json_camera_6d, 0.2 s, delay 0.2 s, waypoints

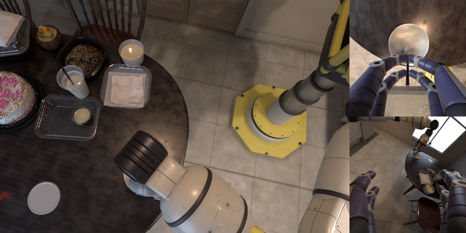R 250 -511 803, -32 93 19, -88 -22 -42, 202, tips 29 -117 235, 29 116 235, -29 116 235, -29 -116 235. L -59 200 797, 3 35 94, 21 -92 33, 0, tips 29 10 233, 29 -9 233, -29 -14 234, -29 14 234. Camera 946, 5 -33 -94
{"right": {"position": [0.250, -0.511, 0.803], "rotation": [0.345, 0.305, -0.887, -0.882, -0.218, -0.418], "gripper": 0.202, "thumb": [0.029, -0.117, 0.235], "index": [0.029, 0.116, 0.235], "middle": [-0.029, 0.116, 0.235], "ring": [-0.029, -0.116, 0.235]}, "left": {"position": [-0.059, 0.200, 0.797], "rotation": [-0.978, -0.184, 0.098, 0.206, -0.920, 0.334], "gripper": 0.000, "thumb": [0.029, 0.010, 0.233], "index": [0.029, -0.009, 0.233], "middle": [-0.029, -0.014, 0.234], "ring": [-0.029, 0.014, 0.234]}}

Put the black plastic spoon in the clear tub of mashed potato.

{"right": {"position": [0.250, -0.511, 0.803], "rotation": [0.345, 0.304, -0.888, -0.882, -0.218, -0.417], "gripper": 0.202, "thumb": [0.029, -0.117, 0.235], "index": [0.029, 0.116, 0.235], "middle": [-0.029, 0.116, 0.235], "ring": [-0.029, -0.116, 0.235]}, "left": {"position": [-0.092, 0.186, 0.781], "rotation": [-0.972, -0.154, 0.175, 0.206, -0.920, 0.335], "gripper": 0.000, "thumb": [0.029, -0.015, 0.219], "index": [0.029, 0.028, 0.211], "middle": [-0.029, 0.027, 0.211], "ring": [-0.029, -0.027, 0.211]}}
